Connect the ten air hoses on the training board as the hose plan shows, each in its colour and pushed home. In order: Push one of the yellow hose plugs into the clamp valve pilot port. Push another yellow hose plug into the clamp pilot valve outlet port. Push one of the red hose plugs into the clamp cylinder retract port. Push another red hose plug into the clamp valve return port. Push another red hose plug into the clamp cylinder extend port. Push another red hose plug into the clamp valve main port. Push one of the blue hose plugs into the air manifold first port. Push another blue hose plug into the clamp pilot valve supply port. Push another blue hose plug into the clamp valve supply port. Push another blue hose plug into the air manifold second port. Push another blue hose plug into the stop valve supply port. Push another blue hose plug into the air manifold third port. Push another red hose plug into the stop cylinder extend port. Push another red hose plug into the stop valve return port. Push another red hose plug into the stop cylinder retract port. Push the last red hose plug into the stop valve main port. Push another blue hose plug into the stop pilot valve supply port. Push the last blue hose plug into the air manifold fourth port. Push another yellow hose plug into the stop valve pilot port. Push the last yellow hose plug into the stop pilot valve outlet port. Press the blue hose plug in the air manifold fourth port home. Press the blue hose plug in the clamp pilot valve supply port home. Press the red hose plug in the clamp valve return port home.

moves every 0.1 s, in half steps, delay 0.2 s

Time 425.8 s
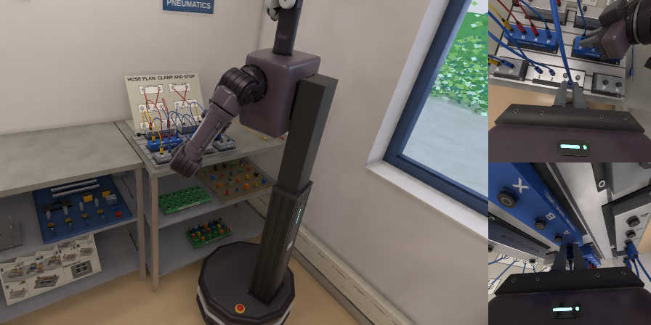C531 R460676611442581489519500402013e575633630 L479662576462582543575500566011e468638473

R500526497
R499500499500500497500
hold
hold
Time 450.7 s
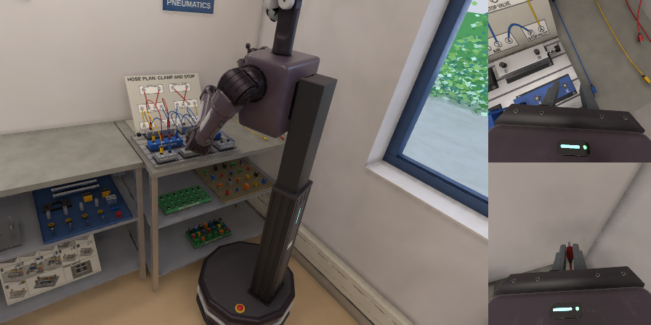C531 R513622747479557580593487534013e589605648 L487663625494582557599500511040e475639515

R511450479496494525500
R512454478496494528500
R515456478496494528500
R515458478496492528500
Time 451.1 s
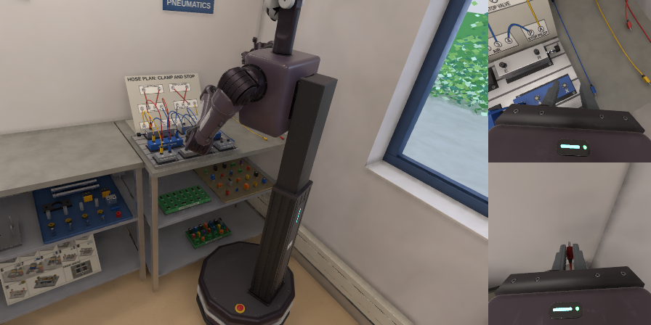C531 R514611743466553578592504538013e593605647 L487663625494582557599500511040e474639515

R514460479496490528500
R514462482496492528500
R512466484496492525500
R509472483496492522500
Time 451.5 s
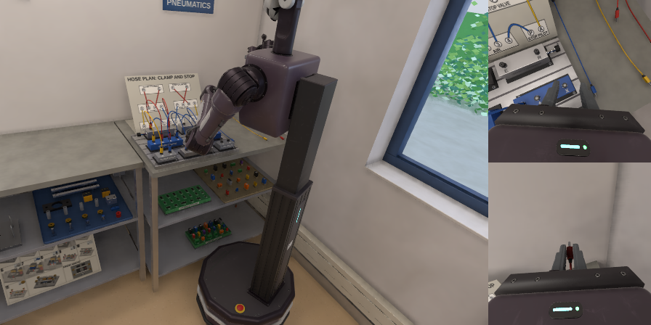C531 R518602739450546574587525543013e597609643 L487663625494582557599500511040e474639515

R508478482498494518500
R505482487498496513500
R503488492497498508500
hold
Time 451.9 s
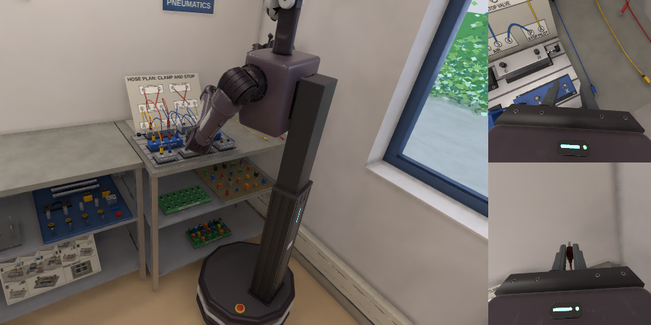C531 R519597736440539570580539546013e597614640 L487663625494582557599500511040e474639515

R502496496
hold
hold
hold
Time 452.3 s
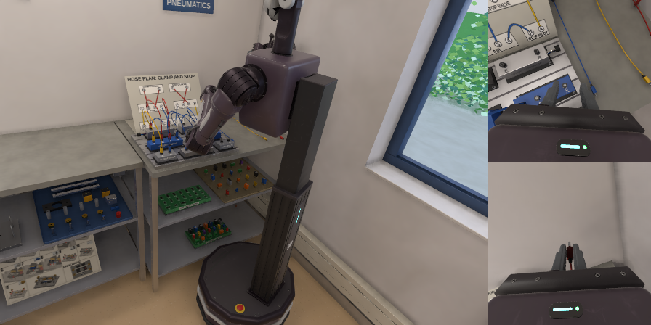C531 R520596736439539569578542546013e596614640 L487663625494582557599500511040e474639515

hold
hold
hold
hold
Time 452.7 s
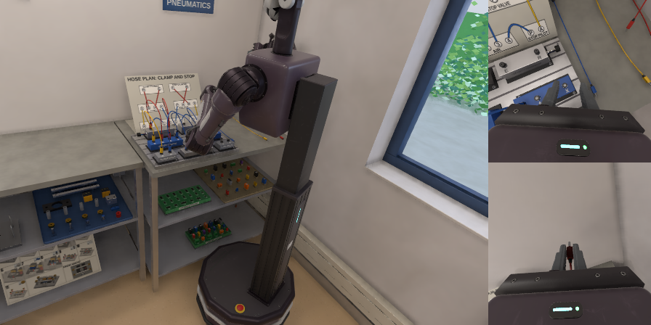C531 R520596736439539569578542546013e596614640 L487663625494582557599500511040e474639515

hold
hold
hold
hold
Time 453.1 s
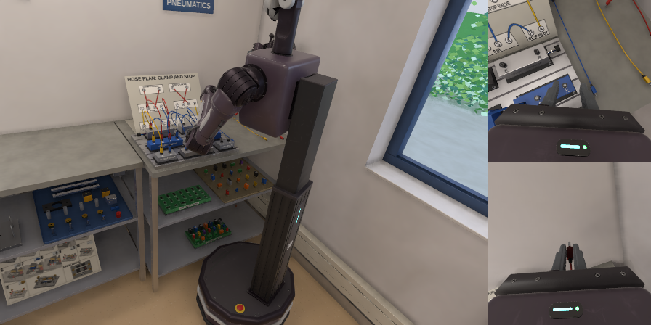C531 R520596736439539569578542546013e596614640 L487663625494582557599500511040e474639515

hold
hold
hold
hold
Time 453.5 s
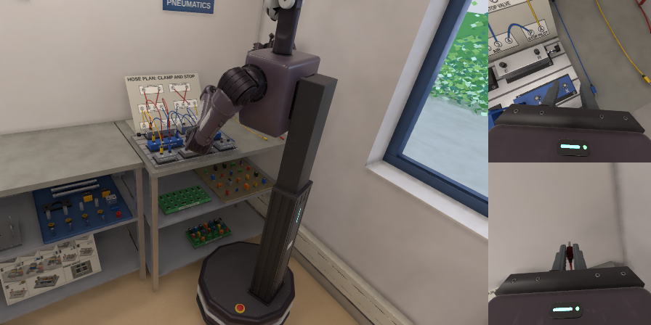C531 R520596736439539569578542546013e596614640 L487663625494582557599500511040e474639515

hold
hold
hold
hold
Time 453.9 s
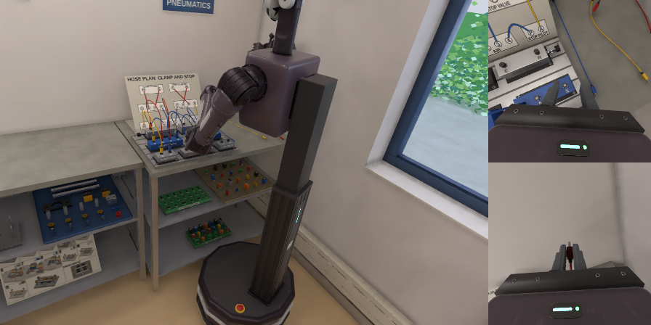C531 R520596736439539569578542546013e596614640 L487663625494582557599500511040e474639515

hold
hold
hold
R500492497
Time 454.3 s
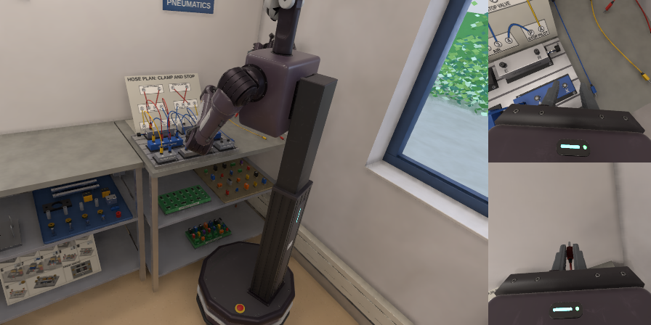C531 R520596736439539569578542546013e596614640 L487663625494582557599500511040e474639515

R499472496e492490512
R497450494
R498436491
R499432484
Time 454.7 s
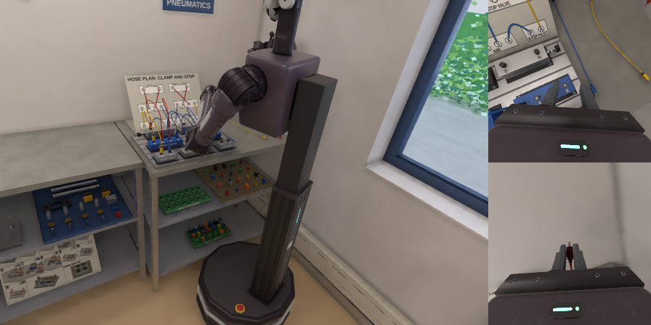C531 R519593736439538569578542546013e596613641 L487663625494582557599500511040e474639515

R502440482
R502452482
R501468486
R498482489
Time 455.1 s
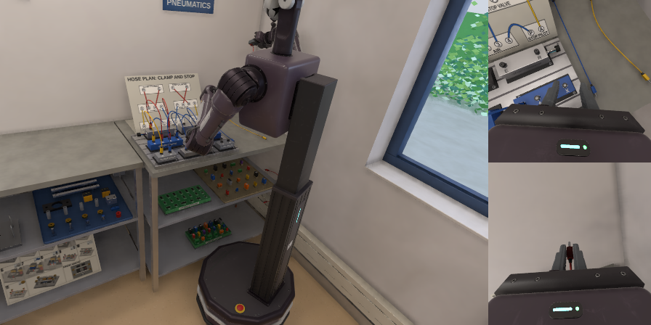C531 R519580734439539569578542546013e596605646 L487663625494582557599500511040e474639515

R497490494
hold
hold
hold
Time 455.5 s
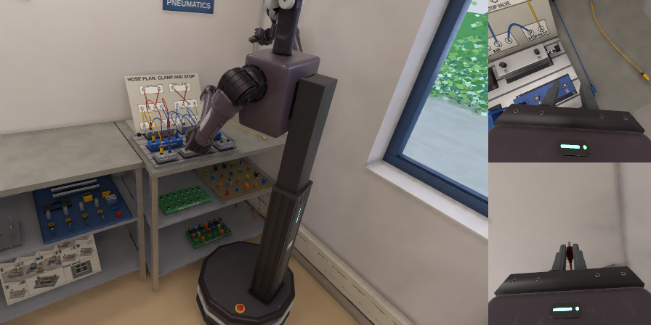C531 R519576732439539569578542546013e596601647 L487663625494582557599500511040e474639515

hold
hold
hold
hold
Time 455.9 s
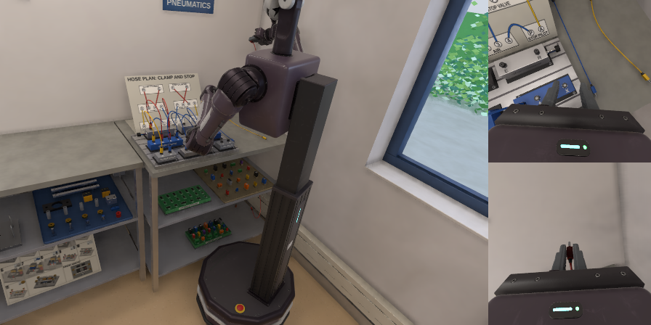C531 R519576732439539569578542546013e596601647 L487663625494582557599500511040e474639515

hold
hold
hold
hold
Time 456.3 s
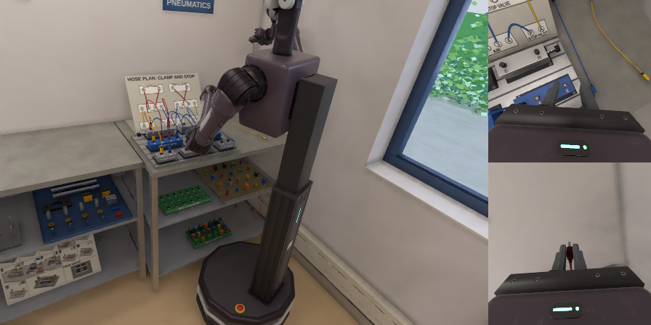C531 R519576732439539569578542546013e596601647 L487663625494582557599500511040e474639515

hold
hold
hold
hold
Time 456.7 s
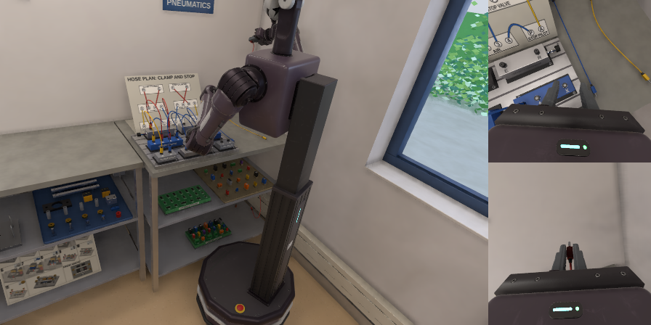C531 R519576732439539569578542546013e596601647 L487663625494582557599500511040e474639515

hold
hold
hold
hold
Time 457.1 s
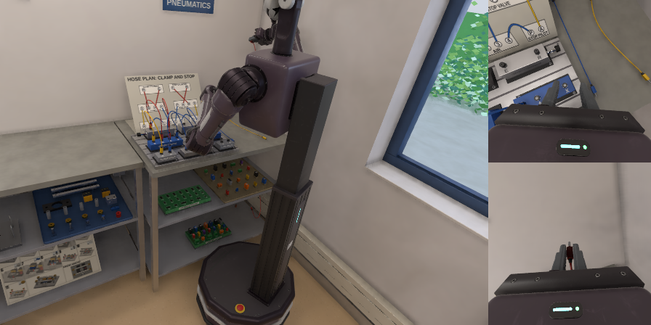C531 R519576732439539569578542546013e596601647 L487663625494582557599500511040e474639515

hold
hold
hold
hold
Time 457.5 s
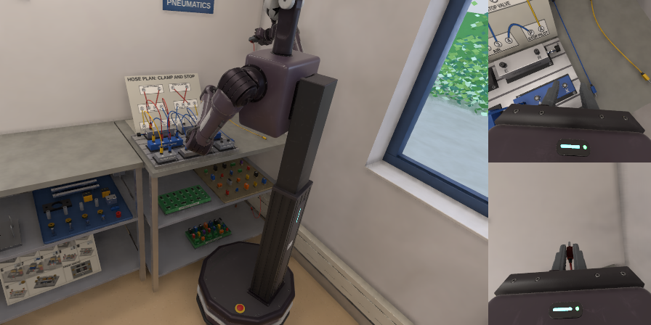C531 R519576732439539569578542546013e596601647 L487663625494582557599500511040e474639515

hold
hold
hold
hold
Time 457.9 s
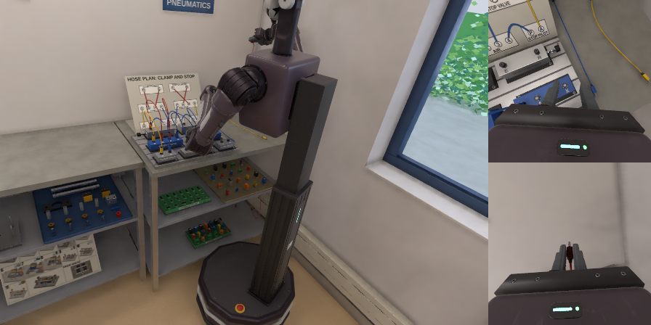C531 R519576732439539569578542546013e596601647 L487663625494582557599500511040e474639515

hold
hold
hold
hold
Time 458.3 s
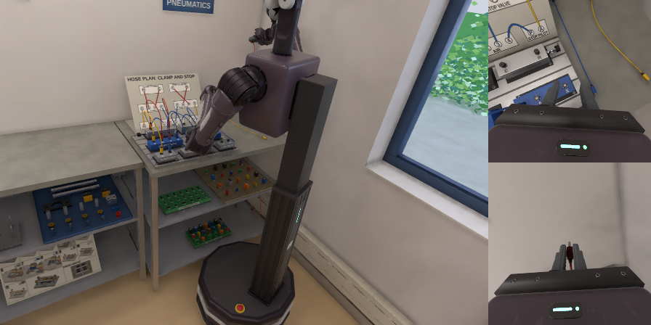C531 R519576732439539569578542546013e596601647 L487663625494582557599500511040e474639515

hold
hold
hold
hold
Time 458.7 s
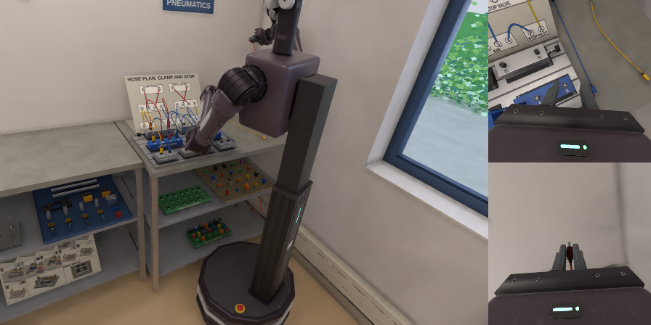C531 R519576732439539569578542546013e596601647 L487663625494582557599500511040e474639515

hold
hold
hold
hold
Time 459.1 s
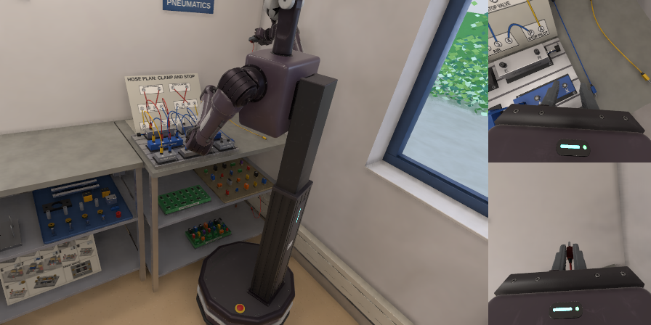C531 R519576732439539569578542546013e596601647 L487663625494582557599500511040e474639515

hold
hold
hold
hold
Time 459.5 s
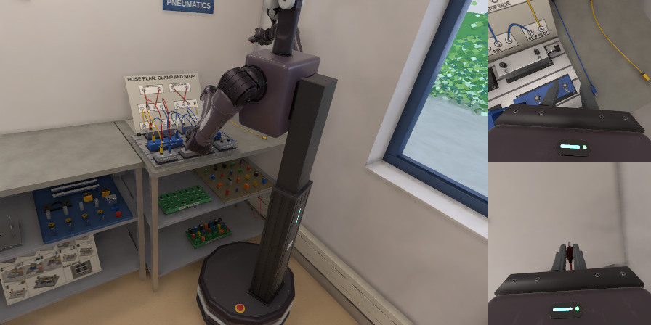C531 R519576732439539569578542546013e596601647 L487663625494582557599500511040e474639515

hold
hold
hold
hold
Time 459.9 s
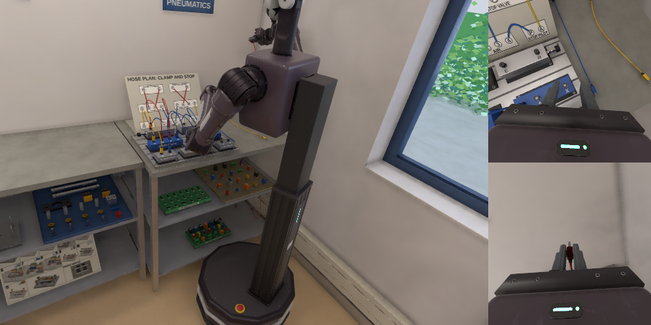C531 R519576732439539569578542546013e596601647 L487663625494582557599500511040e474639515

hold
hold
hold
hold
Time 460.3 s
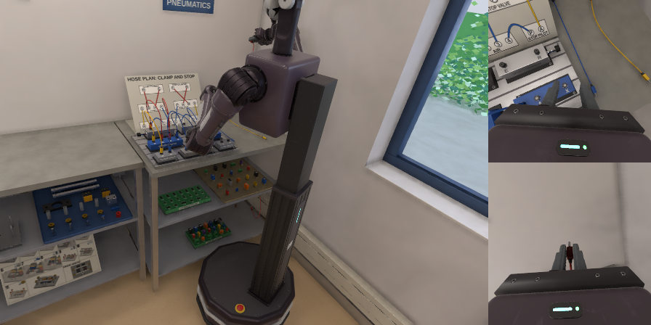C531 R519576732439539569578542546013e596601647 L487663625494582557599500511040e474639515

hold
hold
hold
hold
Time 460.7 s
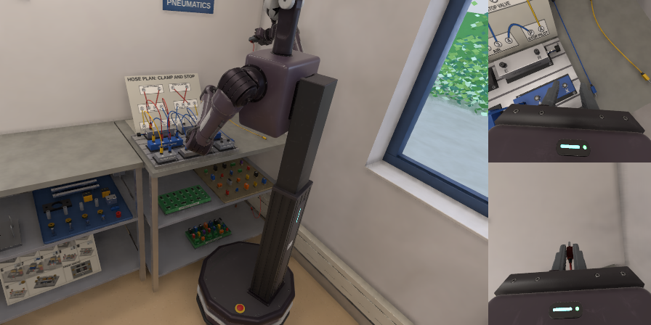C531 R519576732439539569578542546013e596601647 L487663625494582557599500511040e474639515

hold
hold
hold
hold
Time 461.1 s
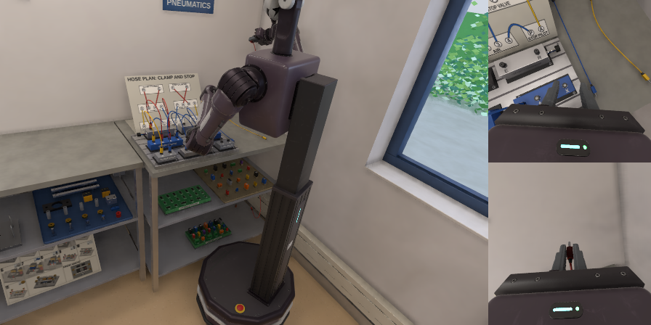C531 R519576732439539569578542546013e596601647 L487663625494582557599500511040e474639515

hold
hold
hold
hold
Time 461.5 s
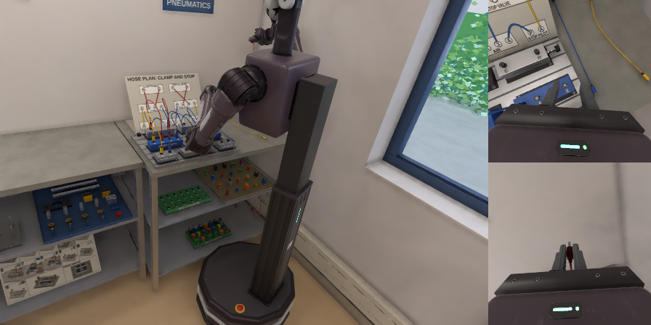C531 R519576732439539569578542546013e596601647 L487663625494582557599500511040e474639515

hold
hold
hold
hold
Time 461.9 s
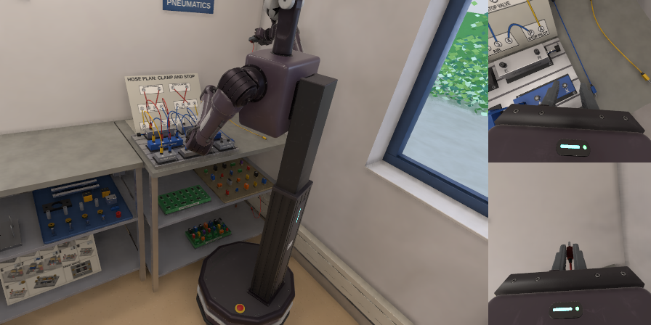C531 R519576732439539569578542546013e596601647 L487663625494582557599500511040e474639515

hold
hold
hold
hold
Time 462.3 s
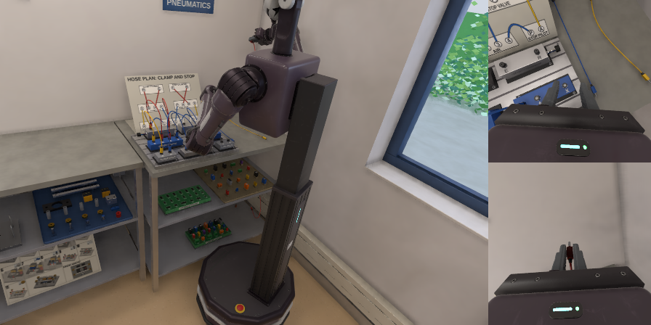C531 R519576732439539569578542546013e596601647 L487663625494582557599500511040e474639515

hold
hold
hold
hold
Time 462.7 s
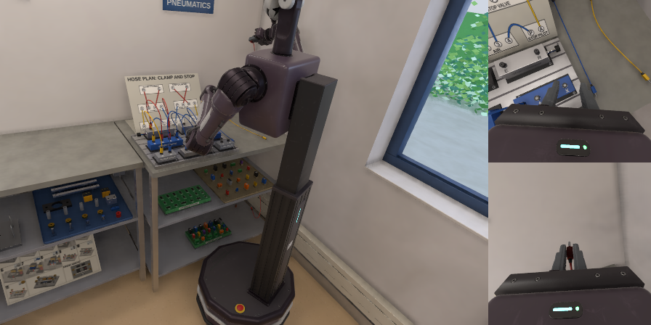C531 R519576732439539569578542546013e596601647 L487663625494582557599500511040e474639515

hold
hold
hold
hold
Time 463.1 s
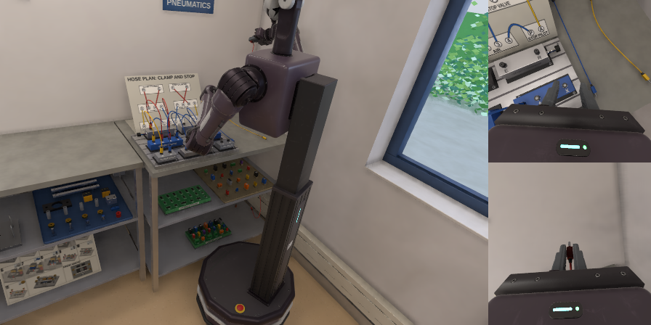C531 R519576732439539569578542546013e596601647 L487663625494582557599500511040e474639515

hold
hold
hold
hold
